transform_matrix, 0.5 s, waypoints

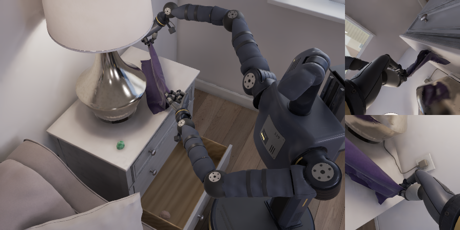R 376 -791 866, -1 -20 -98, 100 -2 0, 0, tips 14 40 125, 26 49 125, 6 50 126, -10 43 56, -22 42 51. L 380 -429 857, 48 -87 9, 83 49 26, 0, tips 13 -39 125, 24 -48 125, 6 -49 127, -10 -43 56, -22 -42 51. Camera 692 661 2007, -19 -63 -75, -96 28 1
right matrix: 0.019 1.000 -0.006 0.376 0.979 -0.020 -0.204 -0.791 -0.204 -0.002 -0.979 0.866; gripper: 0.000; thumb: 0.014 0.040 0.125; index: 0.026 0.049 0.125; middle: 0.006 0.050 0.126; ring: -0.010 0.043 0.056; little: -0.022 0.042 0.051
left matrix: 0.275 0.833 0.479 0.380 0.050 0.486 -0.873 -0.429 -0.960 0.264 0.092 0.857; gripper: 0.000; thumb: 0.013 -0.039 0.125; index: 0.024 -0.048 0.125; middle: 0.006 -0.049 0.127; ring: -0.010 -0.043 0.056; little: -0.022 -0.042 0.051

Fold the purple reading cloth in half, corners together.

right matrix: 0.018 1.000 -0.007 0.376 0.979 -0.019 -0.203 -0.791 -0.203 -0.003 -0.979 0.866; thumb: 0.019 0.078 0.106; index: 0.018 0.031 0.116; middle: 0.004 0.032 0.114; ring: -0.010 0.042 0.056; little: -0.021 0.041 0.052
left matrix: 0.275 0.834 0.479 0.380 0.051 0.485 -0.873 -0.429 -0.960 0.264 0.091 0.857; thumb: 0.020 -0.074 0.106; index: 0.018 -0.031 0.117; middle: 0.004 -0.030 0.115; ring: -0.010 -0.044 0.056; little: -0.021 -0.042 0.051
